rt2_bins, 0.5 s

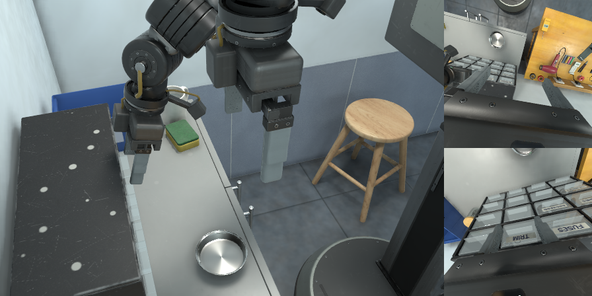R 722 -18 269, 28 0 -96, 0 100 0, 67. L 595 204 481, 0 0 -100, 0 100 0, 110. Camera 731 536 782, -22 -71 -67, -95 30 0

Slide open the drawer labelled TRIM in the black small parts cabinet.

0 129 128 126 127 127 128 137 128 128 128 128 128 128 0
